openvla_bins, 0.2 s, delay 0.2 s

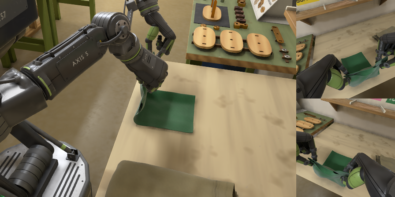R 1 -46 770, -13 43 89, 96 27 1, 0, tips 14 29 124, 18 44 123, 6 44 67, -10 42 59, -21 41 54. L 24 -121 869, -27 93 26, -96 -27 -1, 0, tips 15 -31 124, 18 -45 124, 6 -44 67, -10 -42 59, -21 -41 54. Base. Camera 1383, 6 -78 -62

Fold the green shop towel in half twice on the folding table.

138 137 132 130 121 137 0 128 128 128 128 128 128 128 128 128 128 128 128 128 128 128 139 137 132 130 122 136 0 128 128 128 128 128 128 128 128 128 128 128 128 128 128 128 128 128 128
